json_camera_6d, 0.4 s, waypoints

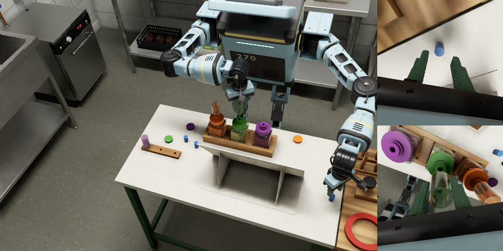R 223 -82 1614, 11 66 75, -96 26 -9, 35. L 584 262 1477, 12 66 74, -85 45 -27, 39. Base. Camera 1410, -11 -66 -74
{"right": {"position": [0.223, -0.082, 1.614], "rotation": [0.252, 0.707, -0.661, -0.962, 0.259, -0.090], "gripper": 0.035}, "left": {"position": [0.584, 0.262, 1.477], "rotation": [0.511, 0.601, -0.615, -0.852, 0.451, -0.267], "gripper": 0.039}, "base": [0.000, 0.000, 0.000]}

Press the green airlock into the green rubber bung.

{"right": {"position": [0.224, -0.064, 1.635], "rotation": [0.251, 0.707, -0.661, -0.962, 0.258, -0.090], "gripper": 0.033}, "left": {"position": [0.584, 0.262, 1.476], "rotation": [0.511, 0.600, -0.615, -0.852, 0.450, -0.267], "gripper": 0.039}, "base": [0.000, 0.000, 0.000]}
